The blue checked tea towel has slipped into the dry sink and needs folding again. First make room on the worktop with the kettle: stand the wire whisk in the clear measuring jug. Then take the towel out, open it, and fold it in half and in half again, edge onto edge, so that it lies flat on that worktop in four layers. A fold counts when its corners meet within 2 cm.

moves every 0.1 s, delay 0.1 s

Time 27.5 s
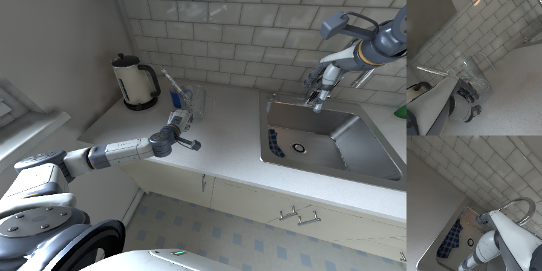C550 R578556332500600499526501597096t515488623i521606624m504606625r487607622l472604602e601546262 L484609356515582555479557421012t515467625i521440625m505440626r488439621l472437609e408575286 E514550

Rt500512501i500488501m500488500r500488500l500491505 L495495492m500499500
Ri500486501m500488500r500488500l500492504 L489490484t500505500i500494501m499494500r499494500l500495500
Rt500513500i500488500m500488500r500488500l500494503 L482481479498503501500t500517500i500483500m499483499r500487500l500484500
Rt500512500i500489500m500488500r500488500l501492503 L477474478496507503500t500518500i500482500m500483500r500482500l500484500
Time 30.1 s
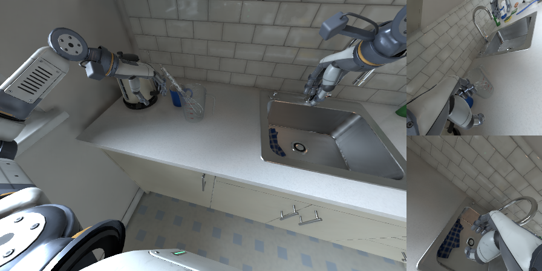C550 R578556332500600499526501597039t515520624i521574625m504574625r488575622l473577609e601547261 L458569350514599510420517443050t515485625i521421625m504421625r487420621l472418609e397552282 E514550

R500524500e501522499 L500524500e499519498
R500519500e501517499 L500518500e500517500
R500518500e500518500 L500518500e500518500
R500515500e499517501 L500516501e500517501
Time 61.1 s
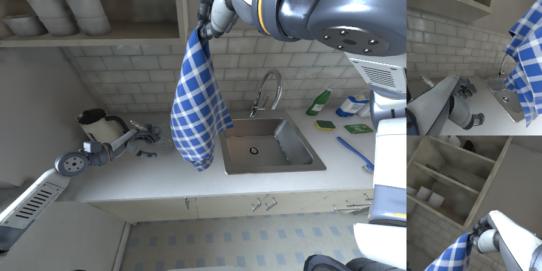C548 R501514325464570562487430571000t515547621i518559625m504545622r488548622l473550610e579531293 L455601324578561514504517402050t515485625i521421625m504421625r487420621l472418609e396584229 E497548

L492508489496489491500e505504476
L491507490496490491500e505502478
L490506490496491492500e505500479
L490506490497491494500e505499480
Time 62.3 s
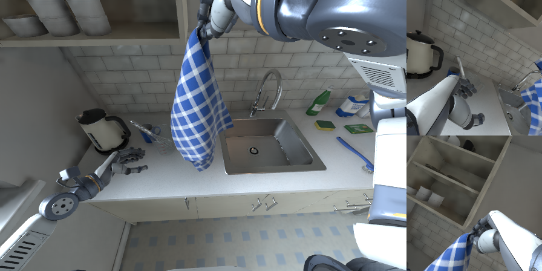C548 R501514325464569562487430571000t515547621i518559625m504545622r488548622l473550610e579531293 L445607314582544535539500408050t515485625i521421625m504421625r487420621l472418609e400583209 E497548

hold
R495499505500498500500 L505502502500500498500t500498500i500502500m500502500r500502500l500502500
R490498509500495500500 L510503503501501497500t501493500
R487498513500494500500 L513505505502501496500t500498500i500501500m500501500r500502500
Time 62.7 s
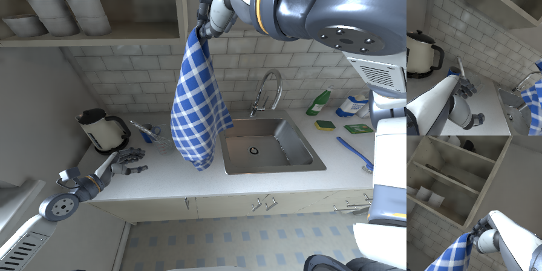C548 R500514325463569562486430570000t515547621i518559625m504545622r488548622l473550610e579531293 L445607315583543536539500408049t515485625i521421625m504421625r487420621l472419609e401584209 E497548

R485497515500493500500 L516506506502501495500i500501500m500501500
R484497516501492500500 L517506507502501495500t500502500
R483497516501492500500 L517506507501502495500
R483497517500493501500 L517506507501502495500
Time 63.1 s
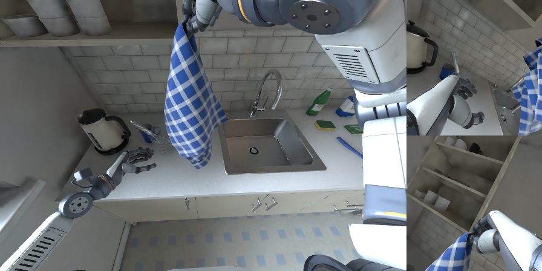C548 R492513333456570557477430568000t515547621i518559625m504545622r488548622l473550610e575534296 L453609318587535535537500407045t515483625i521423625m504423625r488422622l472420609e403590214 E497548

R483497517500493501500 L517506506502501495500
R484497516500493500500 L517507506502501495500
R484497515500493500500 L516506506502501495500
R487497512501494500500 L512505505502501496500
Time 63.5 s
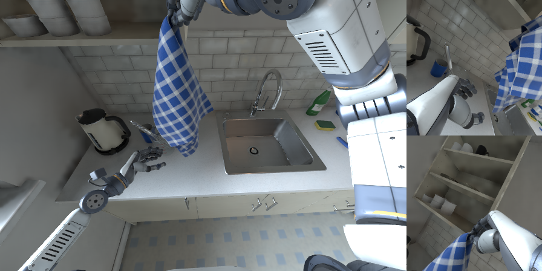C548 R485512339451570552471431566000t515547621i518559625m504545622r488548622l473550610e572536298 L460611320590528534535499406045t515483625i521423625m504423625r488422622l472420609e407594217 E497548

R490498509501495500500 L510504503
R495499505 L506502502500500499500
hold
R500500500500500501500
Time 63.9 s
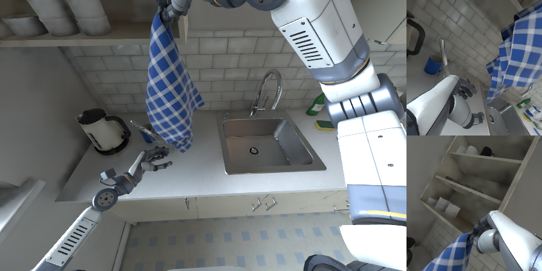C548 R481511343448570549466430563000t515547621i518559625m504545622r488548622l473550610e569536299 L465613322591524533535499406045t515483625i521423625m504423625r488422622l472420609e410598219 E497548

hold
hold
hold
hold
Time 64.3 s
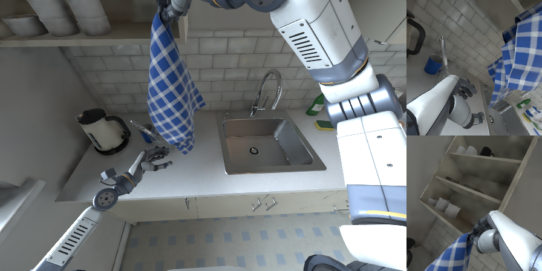C548 R481511343447569549467430563000t515547621i518559625m504545622r488548622l473550610e569536299 L465613322591524534535499406045t515483625i521423625m504423625r488422622l472420609e410598219 E497548

hold
hold
hold
hold
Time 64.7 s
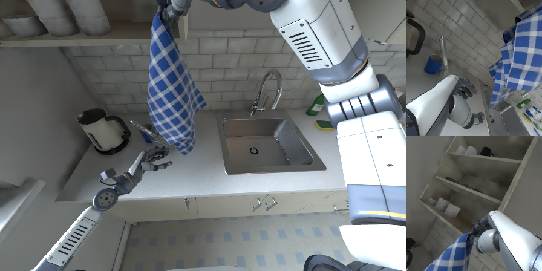C548 R481511343447569549467430563000t515547621i518559625m504545622r488548622l473550610e569536300 L465613322591524534535499406045t515483625i521423625m504423625r488422622l472420609e410598219 E497548

hold
hold
hold
hold
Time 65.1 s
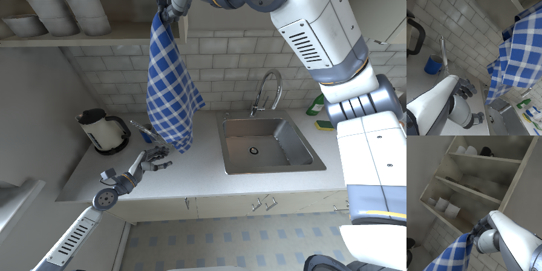C548 R481511343447569549467430563000t515547621i518559625m504545622r488548622l473550610e569536300 L465613322591524534535499406045t515483625i521423625m504423625r488422622l472420609e410598219 E497548

hold
hold
hold
hold
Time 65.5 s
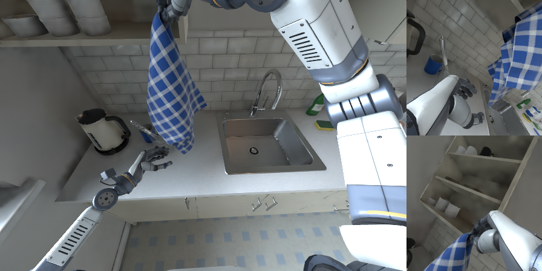C548 R481511343447569549467430563000t515547621i518559625m504545622r488548622l473550610e569536300 L465613322591524534535499406045t515483625i521423625m504423625r488422622l472420609e410598219 E497548

hold
hold
hold
hold
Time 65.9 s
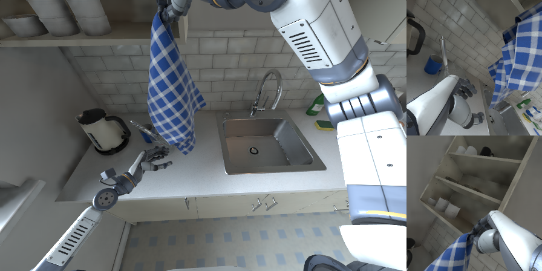C548 R481511343447569549467430563000t515547621i518559625m504545622r488548622l473550610e569536300 L465613322591524534535499406045t515483625i521423625m504423625r488422622l472420609e410598219 E497548

hold
hold
hold
hold
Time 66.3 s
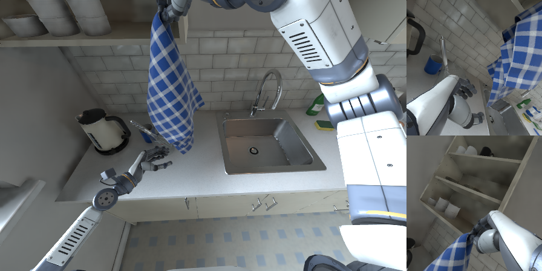C548 R481511343447569549467430563000t515547621i518559625m504545622r488548622l473550610e569536300 L465613322591524534535499406045t515483625i521423625m504423625r488422622l472420609e410598219 E497548

hold
hold
hold
hold
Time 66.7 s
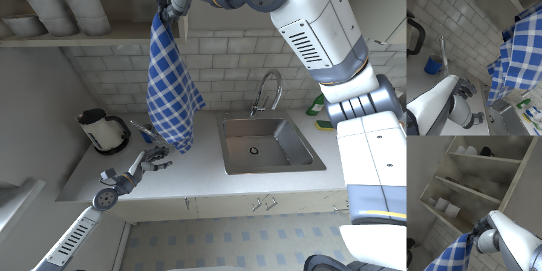C548 R481511343447569549467430563000t515547621i518559625m504545622r488548622l473550610e569536300 L465613322591524534535499406045t515483625i521423625m504423625r488422622l472420609e410598219 E497548

hold
hold
hold
hold
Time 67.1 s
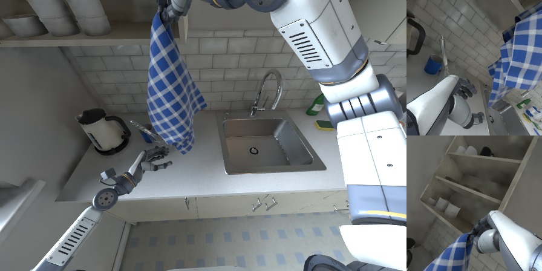C548 R481511343447569549467430563000t515547621i518559625m504545622r488548622l473550610e569536300 L465613322591524534535499406045t515483625i521423625m504423625r488422622l472420609e410598219 E497548

hold
hold
hold
hold
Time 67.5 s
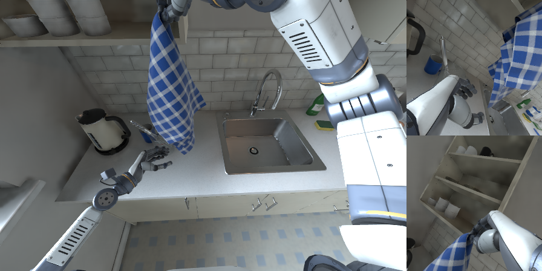C548 R481511343447569549467430563000t515547621i518559625m504545622r488548622l473550610e569536300 L465613322591524534535499406045t515483625i521423625m504423625r488422622l472420609e410598219 E497548

hold
hold
hold
hold
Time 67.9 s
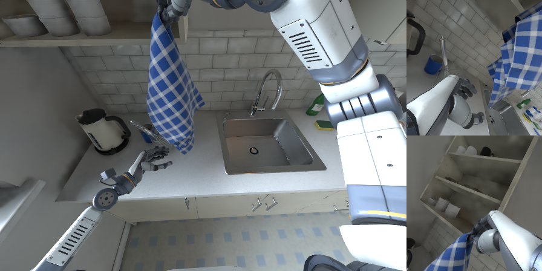C548 R481511343447569549467430563000t515547621i518559625m504545622r488548622l473550610e569536300 L465613322591524534535499406045t515483625i521423625m504423625r488422622l472420609e410598219 E497548

hold
L510498503501503499500t500498500i500503500m500503500r500503500l500503500
L520497507501505498500t500492499i500504500m500502500
L523498509501504498500t500498500i500502500m500502500
L521498508501503499500
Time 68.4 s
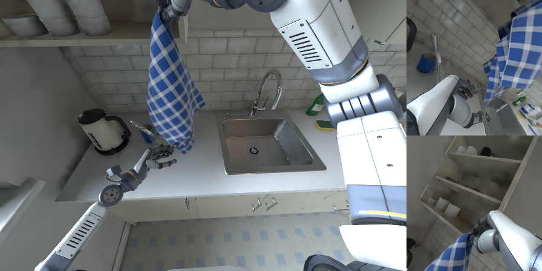C548 R481511343447569549467430563000t515547621i518559625m504545622r488548622l473550610e569536299 L470612324593522530530500405039t515479624i521426625m504425625r488425622l472423609e411600222 E497548

R500499499 L519499507501502499500
L516500506
L515500505
L514500505
